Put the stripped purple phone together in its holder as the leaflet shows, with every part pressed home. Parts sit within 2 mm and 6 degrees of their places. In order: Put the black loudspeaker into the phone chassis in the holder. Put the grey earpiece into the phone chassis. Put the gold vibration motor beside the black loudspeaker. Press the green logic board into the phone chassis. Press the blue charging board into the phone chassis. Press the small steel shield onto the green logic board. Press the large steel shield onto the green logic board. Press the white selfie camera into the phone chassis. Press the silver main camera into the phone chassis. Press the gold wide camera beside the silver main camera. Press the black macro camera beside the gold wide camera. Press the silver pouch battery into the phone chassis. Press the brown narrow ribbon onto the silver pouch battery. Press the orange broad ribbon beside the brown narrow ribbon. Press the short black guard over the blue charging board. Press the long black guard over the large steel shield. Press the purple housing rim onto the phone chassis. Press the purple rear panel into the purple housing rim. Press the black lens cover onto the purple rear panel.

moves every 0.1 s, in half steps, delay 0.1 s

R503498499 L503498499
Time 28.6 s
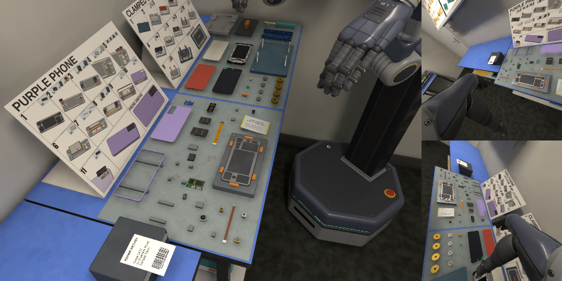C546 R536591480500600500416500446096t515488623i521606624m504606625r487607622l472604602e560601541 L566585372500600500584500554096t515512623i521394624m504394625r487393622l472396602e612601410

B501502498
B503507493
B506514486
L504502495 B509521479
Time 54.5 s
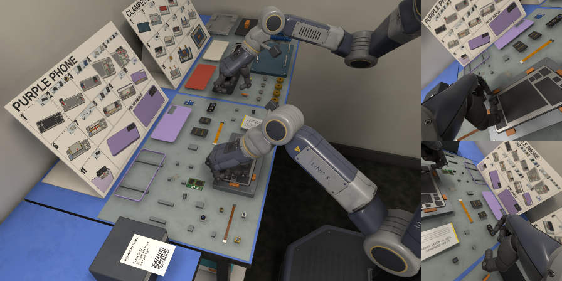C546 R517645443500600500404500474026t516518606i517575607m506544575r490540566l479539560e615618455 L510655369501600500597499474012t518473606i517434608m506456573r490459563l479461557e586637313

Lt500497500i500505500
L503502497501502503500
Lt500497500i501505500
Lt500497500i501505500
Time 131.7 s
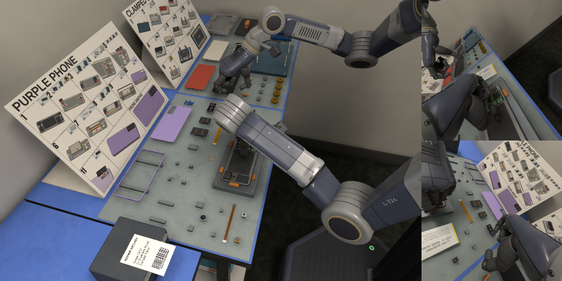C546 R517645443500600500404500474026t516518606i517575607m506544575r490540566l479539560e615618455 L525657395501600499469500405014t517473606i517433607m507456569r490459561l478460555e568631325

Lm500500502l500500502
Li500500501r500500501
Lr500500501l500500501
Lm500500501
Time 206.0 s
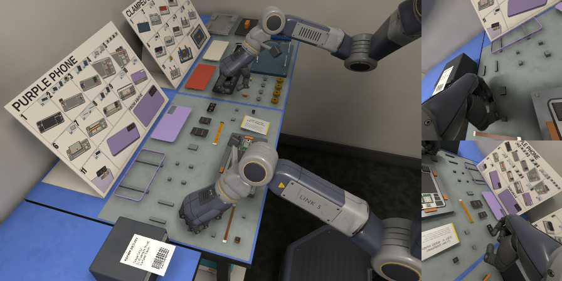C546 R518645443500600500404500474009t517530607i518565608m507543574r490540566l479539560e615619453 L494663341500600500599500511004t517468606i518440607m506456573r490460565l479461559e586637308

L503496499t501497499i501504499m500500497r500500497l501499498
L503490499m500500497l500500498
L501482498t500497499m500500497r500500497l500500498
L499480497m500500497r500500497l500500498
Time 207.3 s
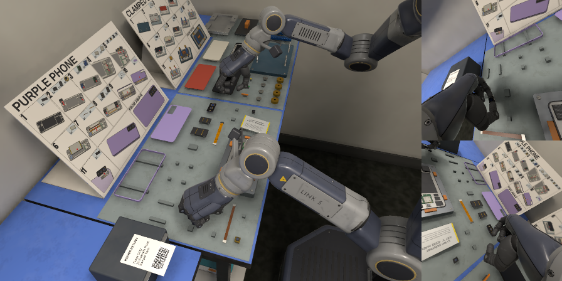C546 R518645443500600500404500474009t517530607i518565608m507543574r490540566l479539560e615619453 L495657341500600500599500511004t518467606i519440608m506455564r490458558l478459552e585637309

L515476533500506500500
L518474543500508500500
L521478546500510500500
L526486552500510500500
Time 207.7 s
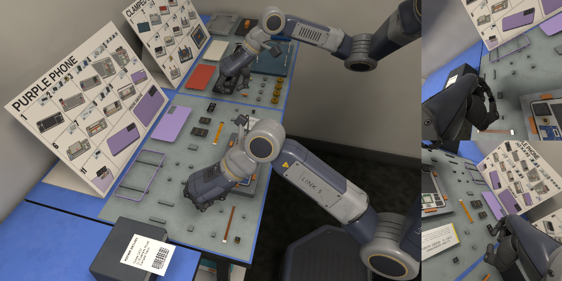C546 R518645443500600500404500474009t517530607i518565608m507543574r490540566l479539560e615619453 L498652349500600500600500505004t518467606i519440608m506455564r490458558l478459552e583637311

L529492555500512500500
L530496558502514501500
L529498560502514501500
L528500562500514500500
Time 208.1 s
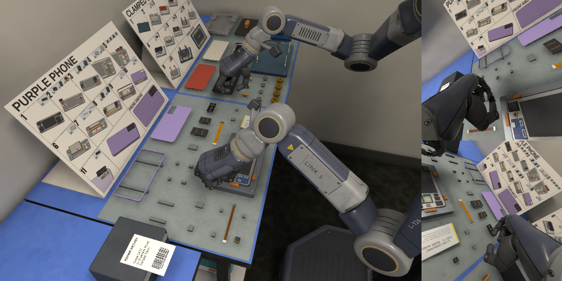C546 R518645443500600500404500474009t517530607i518565608m507543574r490540566l479539560e615619453 L504651362500600500600500496004t518467606i519440608m506455564r490458558l478459552e581636313

L530500564501516498500
L529500566501516498500
L528498568500514500500
L529498566502514501500
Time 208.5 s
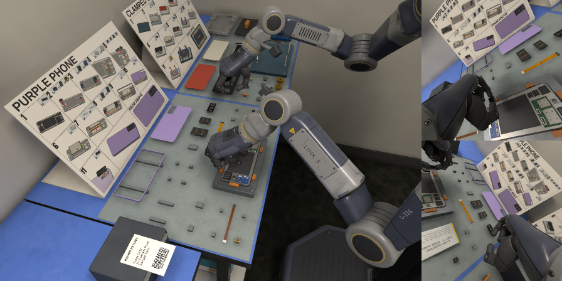C546 R518645443500600500404500474009t517530607i518565608m507543574r490540566l479539560e615619453 L510651377500600500599500484004t518467606i519440608m506455564r490458558l478459552e579635316

L528500562502514501500
L530502558500512500500
L527506553500508500500
L525512548502508501500
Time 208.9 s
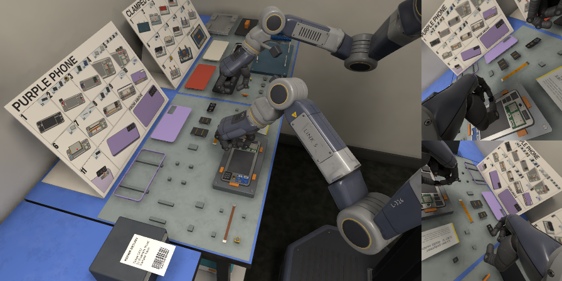C546 R518645443500600500404500474009t517530607i518565608m507543574r490540566l479539560e615619453 L516652391500600500597500475004t518467606i519440608m506455564r490458558l478459552e576634321

L521516542502508501500
L517516536
L513512524500504500500
L505506508
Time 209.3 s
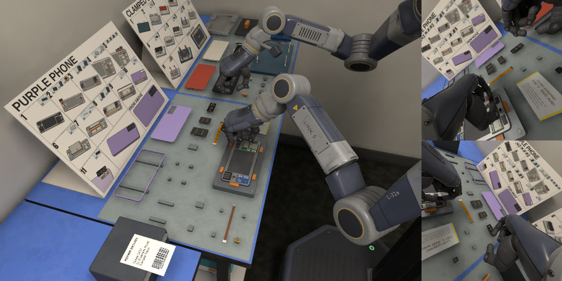C546 R518645443500600500404500474009t517530607i518565608m507543574r490540566l479539560e615619453 L520655400500600500596500471004t518467606i519440608m506455564r490458558l478459552e575633325

L502500501
hold
hold
L501500496
L501502496
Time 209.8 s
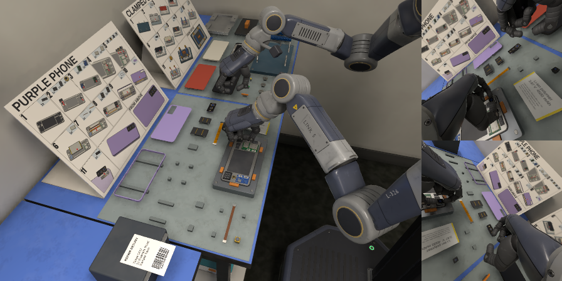C546 R518645443500600500404500474009t517530607i518565608m507543574r490540566l479539560e615619453 L520656401500600500595500470004t518467606i519440608m506455564r490458558l478459552e575633325

L501504496
L500504496
L500504496503498499500
L501504496
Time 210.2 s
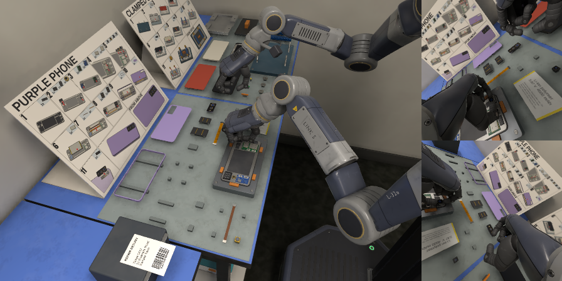C546 R518645443500600500404500474009t517530607i518565608m507543574r490540566l479539560e615619453 L520657400500600500595500470004t518467606i519440608m506455564r490458558l478459552e575633325

L501502496500500500500
L501502496
hold
hold
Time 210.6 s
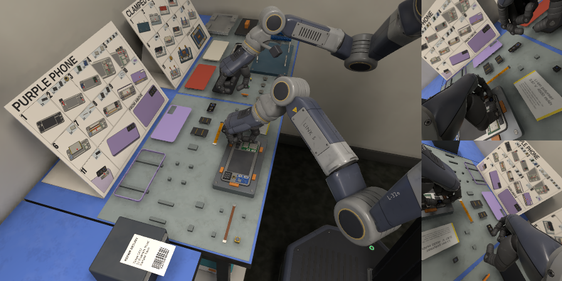C546 R518645443500600500404500474009t517530607i518565608m507543574r490540566l479539560e615619453 L520657400500600501596500471004t518467606i519440608m506455564r490458558l478459552e575633324

L501500496
hold
hold
hold
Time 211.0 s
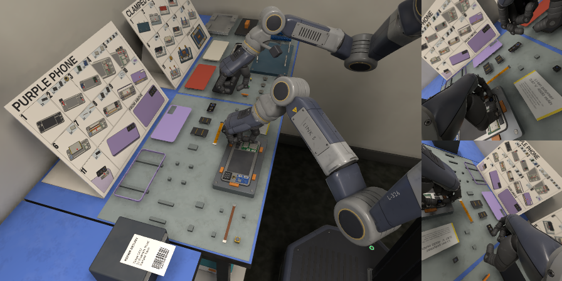C546 R518645443500600500404500474009t517530607i518565608m507543574r490540566l479539560e615619453 L520657400500600500596500471004t518467606i519440608m506455564r490458558l478459552e576633324

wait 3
Lt500498499
L501500498t500499500i500501500
Lt500501500i500499500
Lt500503500i500498500
Lt500504502i500496500
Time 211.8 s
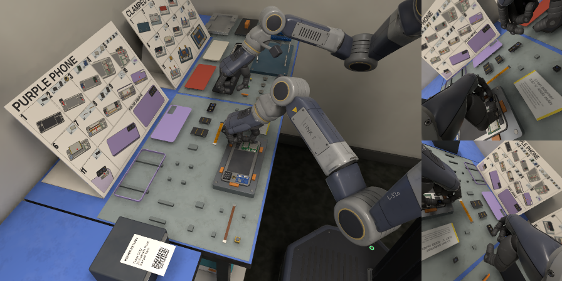C546 R518645443500600500404500474009t517530607i518565608m507543574r490540566l479539560e615619453 L520657400500600500596500471004t518467606i519439608m506455564r490458558l478459552e575633324

Lt500505502i500496500
Lt500505501
hold
Lt500505500
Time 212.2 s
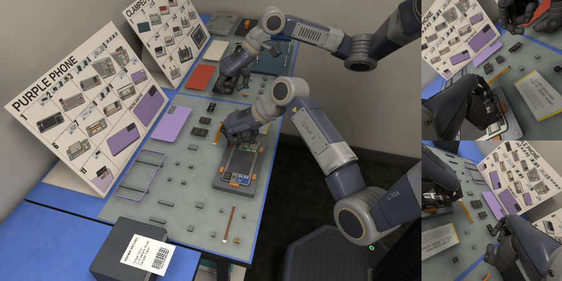C546 R518645443500600500404500474009t517530607i518565608m507543574r490540566l479539560e615619453 L520657400500600500596500471010t518470606i519435608m506455564r490458558l478459552e575633324

L503500499
L503498499
L503494499t500503501
L501492496
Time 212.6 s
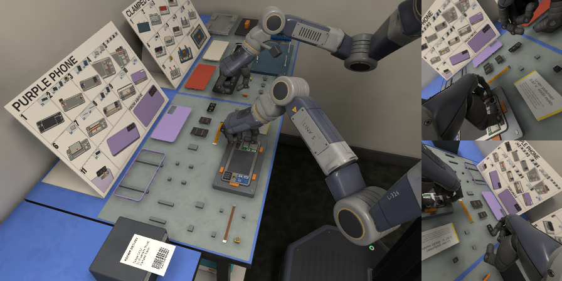C546 R518645443500600500404500474009t517530607i518565608m507543574r490540566l479539560e615619453 L520657400501600500596500471012t518473605i519435608m506455564r490458558l478459552e575633324

L501488496t500500501i500499500m500500501
L501488498t500498500i499499500m500501505r500502503l500501502
Lm500500506r500503504l501503503
Lm500500506r500501506l500502505
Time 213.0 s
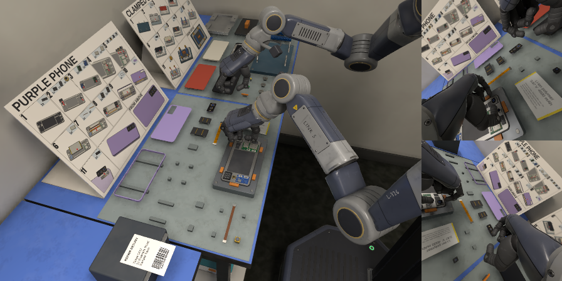C546 R518645443500600500404500474009t517530607i518565608m507543574r490540566l479539560e615619453 L520655400500600500596500470013t518473606i518434608m506456567r490460559l478460553e575633325

Lm500500505
Lr500499503l500500503
Lt500496500i500503500m500500503r500500503l501500503
L501498496t500498500i500502499m500500501r500500502l501500502
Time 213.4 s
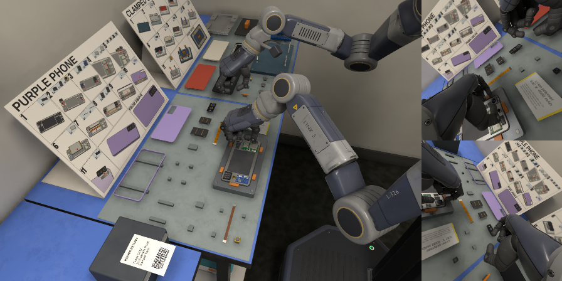C546 R518645443500600500404500474009t517530607i518565608m507543574r490540566l479539560e615619453 L520655400500600500596500470012t518473606i518434608m506456573r490460564l478461558e575633325

Lt500497499i501503498m500500498r500499498l500499499
L503500497t500497500i501505500m500500501r500500501l500499500
L505500498i500504501m500500501r500500501l500500501
L505498498t500497501i500504501
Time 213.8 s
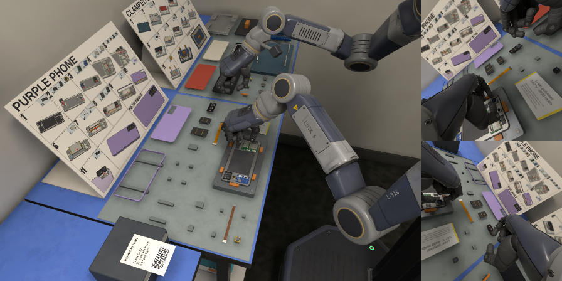C546 R518645443500600500404500474009t517530607i518565608m507543574r490540566l479539560e615619453 L520655400500600500596500471006t518469606i518439607m506456574r490460565l479461559e575633325

Lt500497500i500505500
L503498497t500497500i501505500
Lt500497500i501505500
Lt500497500i501505500
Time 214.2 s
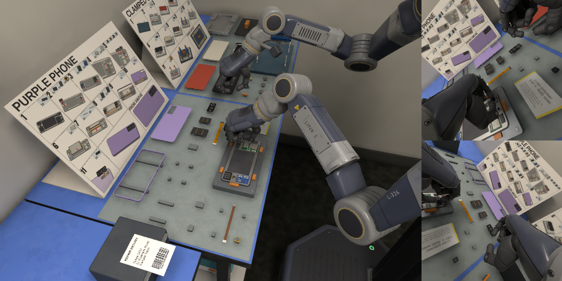C546 R518645443500600500404500474009t517530607i518565608m507543574r490540566l479539560e615619453 L521655400500600500596500471000t518465606i519444608m506456574r490460566l479461560e575633325

Li500504500
Lt500497500
Lt500497500
Lt500496500
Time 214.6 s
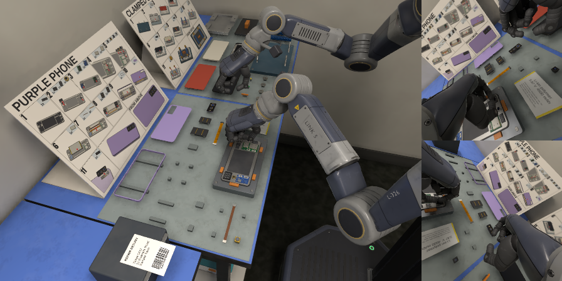C546 R518645443500600500404500474009t517530607i518565608m507543574r490540566l479539560e615619453 L521655400500600500596500470000t518462606i519448608m506456574r490460566l479461560e575633324

L501504498t500495500
L501508498t500499499i501502499
L501510496t500497497i501505497m500500497r500500498l500500498
L501512496r500500497l501500497
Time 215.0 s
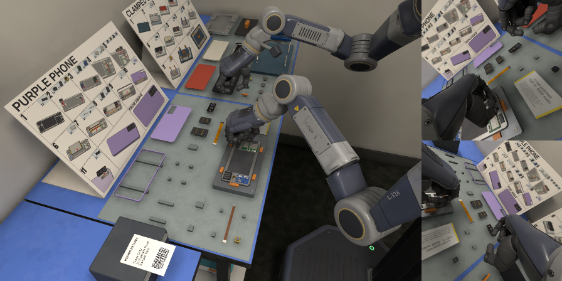C546 R518645443500600500404500474009t517530607i518565608m507543574r490540566l479539560e615619453 L521656400500600500596500471000t518460607i519448608m506456574r490460566l479461560e576633324

L501512498m500500497
L503512497m500500497r500500497l501500497
Lm500500497r500500497
Lm500500497l500500498
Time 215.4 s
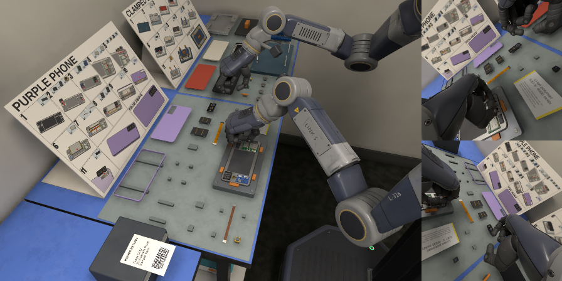C546 R518645443500600500404500474009t517530607i518565608m507543574r490540566l479539560e615619453 L520657400500600501596501471000t517460605i519450606m507456570r490460562l480461556e576633324

L503512497m500500497r500500497l500500498
Lm500500497l500499498
Lm500500497r500499498
Lm500499498l500499499
Lr499499499l500499499
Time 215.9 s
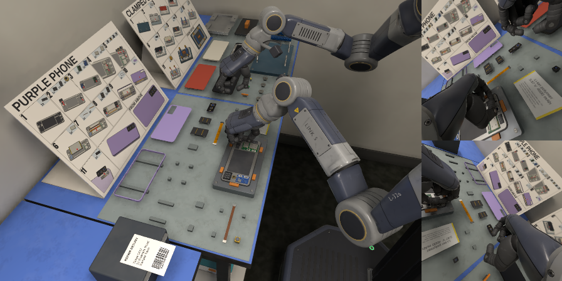C546 R518645443500600500404500474009t517530607i518565608m507543574r490540566l479539560e614619453 L520657400500600501596501471000t517460605i520450606m507456565r491459559l479460553e576633324

Lr499499499
L504510495
L502492488r500499499
L503476480
L500468470t501496499r500499499
L497474461t501497499
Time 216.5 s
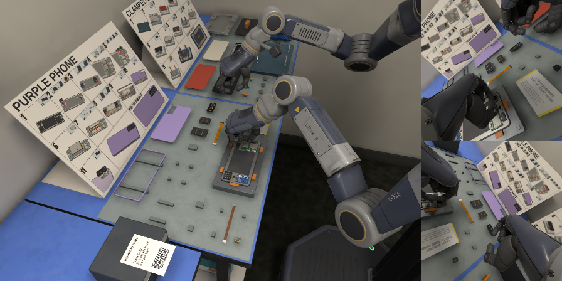C546 R517645444500600500404500474009t517530607i518565608m507543574r490540566l479539560e615619453 L520654398500600501596500470000t517460606i519450607m507455565r490458558l479459552e576633323

L495482449t501496499
L497486439
L495486428t500498499i500501499m500500502r500500502l500500501
L493488421t500501500i500497500m500502504
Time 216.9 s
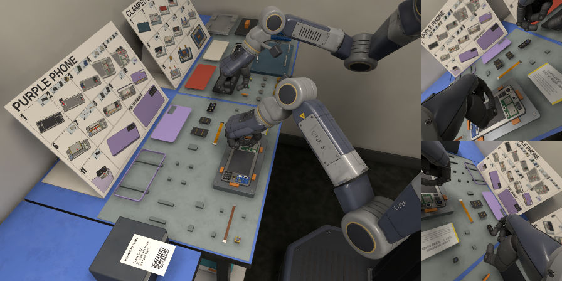C546 R518645443500600500404500474009t517530607i518565608m507543574r490540566l479539560e615619453 L520650388500600501596500471000t518460606i519449607m507455565r490458557l479459552e579635318

L491492416t500504500i499493500m500501508r500501505l500500504
L490494413t500503500l500501503
L491496414t500505500i499494500m500500505
L493500414i499496500r500500502l500500502
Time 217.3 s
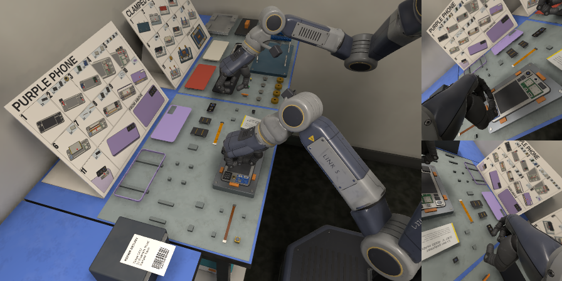C546 R518645443500600500404500474009t517530607i518565608m507543574r490540566l479539560e615619453 L518648370500600501596500470000t518463606i519444607m507457572r490459562l478460556e586637309

L493502414t500504500i499496500r500500502l500500502
L493502416t500504500i499496500r500500502
L493504421r500500502l500500501
L494506425t500504500i500497500r500501501l500500501
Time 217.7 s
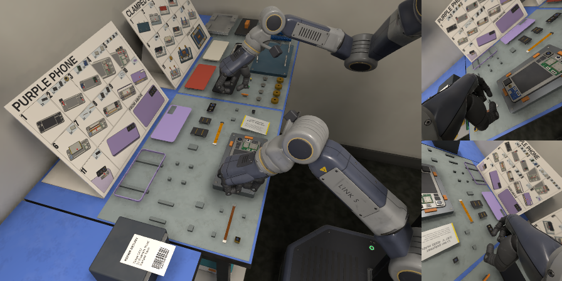C546 R518645443500600500404500474009t517530607i518565608m507543574r490540566l479539560e615619453 L516648351500600501596500470005t517467606i518438607m507457574r490459564l478460558e594637303

L493510431r500501501l501501502
L494514436498502499500i500498500r500501501
L495518445
L495524456499500502500
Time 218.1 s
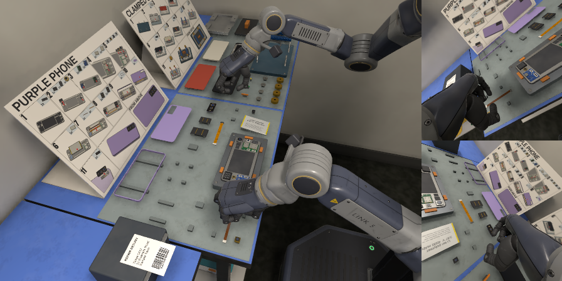C546 R518645443500600500404500474009t517530607i518565608m507543574r490540566l479539560e615619453 L514651335501600500595500470010t517471606i518435607m507457574r490460566l479461560e601637300

L497530463
L497530467
L499520480
L501506492
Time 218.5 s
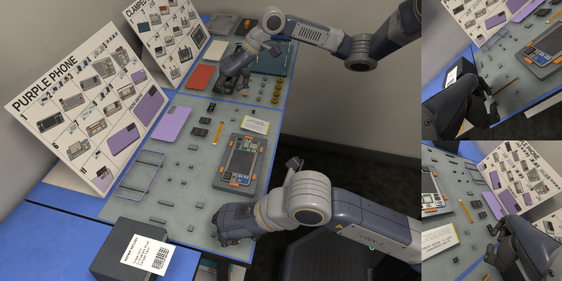C546 R518645443500600500404500474009t517530607i518565608m507543574r490540566l479539560e615619453 L513657327500600500595500470010t517471606i518435608m507457574r490460566l479461560e607636299

hold
hold
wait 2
L501502498
L501506498
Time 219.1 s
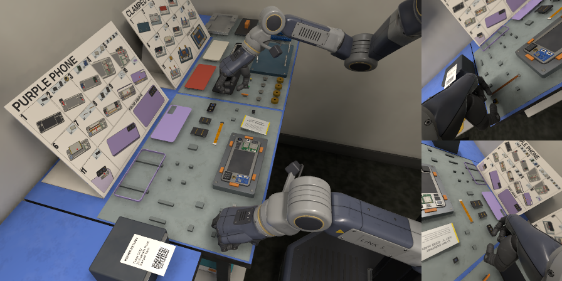C546 R518645443500600500404500474009t517530607i518565608m507543574r490540566l479539560e614619453 L513658326500600500595500470010t517471606i518435608m507457574r490460566l479461560e607635299

L501508498
L503508499
L503508499
L501508498
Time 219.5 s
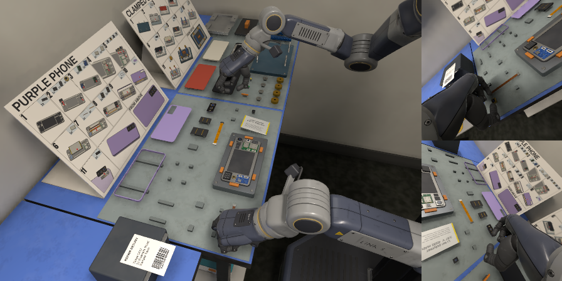C546 R518645443500600500404500474009t517530607i518565608m507543574r490540566l479539560e615619453 L513659326500600500595500470010t517471606i518435608m507457574r490460566l479461560e608635299

L501506498
L501506498
L501504498501500498500
L503500499
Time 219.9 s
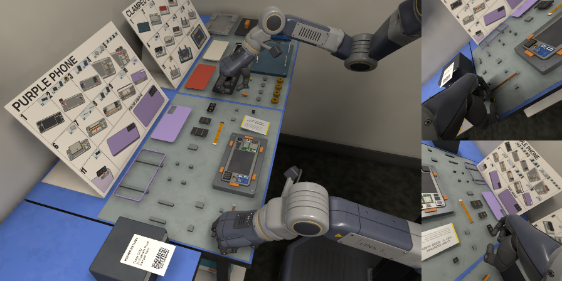C546 R518645443500600500404500474009t517530607i518565608m507543574r490540566l479539560e615619453 L513661326500600500595500470010t517471606i518435608m507457574r490460566l479461560e608635298

hold
hold
hold
L503498499501500503500t500495500i500505500
hold
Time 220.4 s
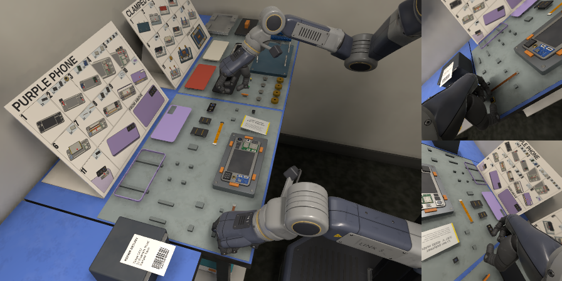C546 R518645443500600500404500474009t517530607i518565608m507543574r490540566l479539560e615619453 L513661326500600500595500470010t517471606i518435608m507457574r490460566l479461560e608635299

L503498499i500505500
Li501505500
Li501505500
Lt500499500i501505500
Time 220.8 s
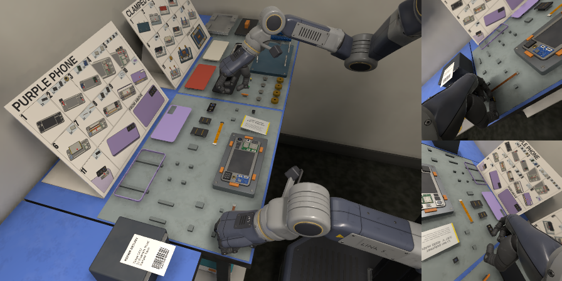C546 R518645443500600500404500474009t517530607i518565608m507543574r490540566l479539560e615619453 L513661326500600500595500470002t517466606i518441608m507457574r490460566l479461560e609635298

Lt500497500i500505500
Lt500500499i500501499
Lt500497498i500503497m500500498r500500497l500500498
Li501503497m500500497l500500497
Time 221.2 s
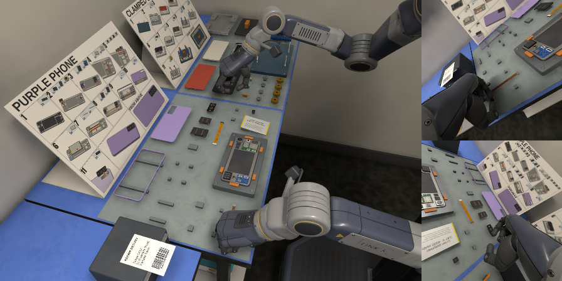C546 R518645443500600500404500474009t517530607i518565608m507543574r490540566l479539560e615619453 L513661326500600500595500470001t517467606i518444608m507457574r490460566l479461560e609635298

Lt501496498i501504498m500500497r500500497
L501494498m500500497r500500497l501500497
L501490498m500500497r500500497
L500484500m500500497r500500497l501499498
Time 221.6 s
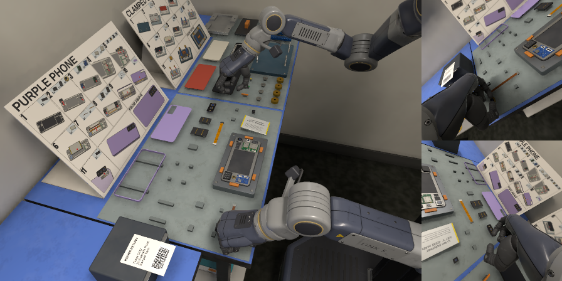C546 R518645443500600500404500474009t517530607i518565608m507543574r490540566l479539560e614619453 L513660326500600500595500470001t518466606i519443608m507457570r490460562l479461556e609635298

L501480503m500500497r500500497l500500498
L502474511
L502470522m500500497r500499498l500499498
L503470531
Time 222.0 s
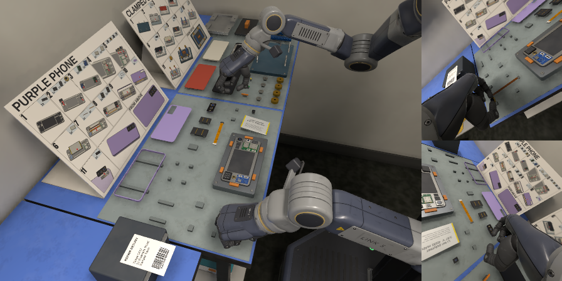C546 R518645443500600500404500474009t517530607i518565608m507543574r490540566l479539560e614619453 L513655328500600501595501470001t518466606i519443608m507457567r490460559l479461554e607636299

L503476537
L505486544m500499499r499499499l500499499
L504494553
L506498560
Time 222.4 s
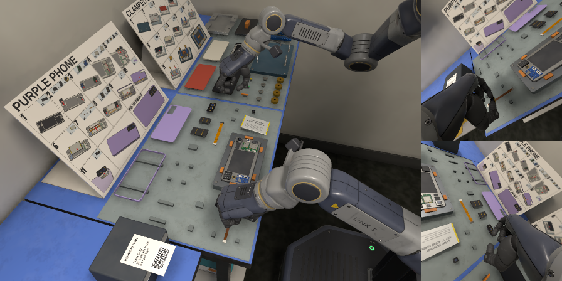C546 R518645443500600500404500474009t517530607i518565608m507543574r490540566l479539560e615619453 L514651337500600500595501470001t518466606i519443608m507456564r490459558l479459552e602636300

L507498567
L509498569
L508498571
L507496573
